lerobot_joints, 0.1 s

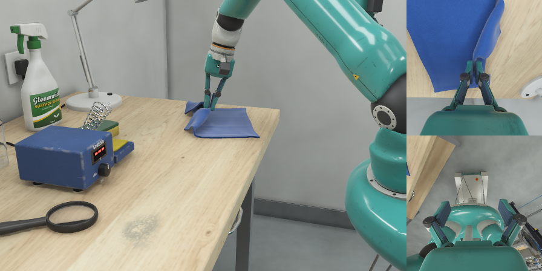R joints -33 20 99 -17 73 40, 407 -51 1087, 0 0 -100, 0 -100 0, 96. L joints 1 40 83 -38 57 -6, 583 286 934, 9 19 -98, 42 88 21, 3. Torso joints 541. Camera -407 833 1270, 83 -44 -35, -47 -88 0
{"right_j1.pos": -33.1, "right_j2.pos": 20.1, "right_j3.pos": 99.3, "right_j4.pos": -17.5, "right_j5.pos": 72.8, "right_j6.pos": 40.1, "right_grip.pos": 100, "left_j1.pos": 0.8, "left_j2.pos": 39.8, "left_j3.pos": 82.8, "left_j4.pos": -37.8, "left_j5.pos": 57.0, "left_j6.pos": -6.2, "left_grip.pos": 4, "t1.pos": 541.4}

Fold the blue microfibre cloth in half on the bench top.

{"right_j1.pos": -33.1, "right_j2.pos": 20.0, "right_j3.pos": 99.3, "right_j4.pos": -17.5, "right_j5.pos": 72.8, "right_j6.pos": 40.1, "right_grip.pos": 100, "left_j1.pos": -4.8, "left_j2.pos": 38.1, "left_j3.pos": 90.5, "left_j4.pos": -47.9, "left_j5.pos": 55.9, "left_j6.pos": 7.4, "left_grip.pos": 0, "t1.pos": 541.4}
